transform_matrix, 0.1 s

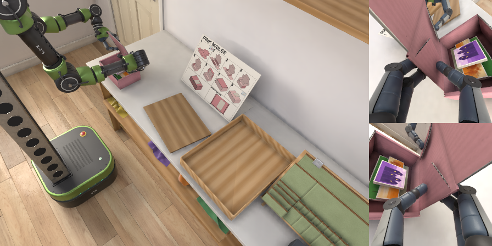R 531 -89 147, 40 83 -39, 71 -2 70, 4, tips 0 -13 144, 12 11 145, -12 3 142. L 535 54 147, 30 -90 -32, -70 2 -71, 4, tips 0 18 143, 12 -9 143, -12 3 145. Base. Camera 9 -1153 1089, 40 45 -80, 77 -63 4
right matrix: -0.578 0.709 0.404 0.531 0.558 -0.018 0.829 -0.089 0.596 0.705 -0.386 0.147; gripper: 0.004; thumb: 0.000 -0.013 0.144; index: 0.012 0.011 0.145; middle: -0.012 0.003 0.142
left matrix: -0.643 -0.704 0.299 0.535 -0.438 0.018 -0.899 0.054 0.628 -0.709 -0.321 0.147; gripper: 0.004; thumb: 0.000 0.018 0.143; index: 0.012 -0.009 0.143; middle: -0.012 0.003 0.145
base: 0.000 0.000 0.000

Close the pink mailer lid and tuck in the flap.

right matrix: -0.584 0.674 0.452 0.513 0.595 -0.022 0.803 -0.088 0.551 0.738 -0.388 0.134; gripper: 0.000; thumb: 0.000 0.008 0.134; index: 0.012 -0.012 0.134; middle: -0.012 -0.012 0.133
left matrix: -0.685 -0.670 0.285 0.517 -0.398 0.016 -0.917 0.054 0.610 -0.742 -0.278 0.132; gripper: 0.000; thumb: 0.000 -0.001 0.135; index: 0.012 0.002 0.138; middle: -0.012 0.026 0.129
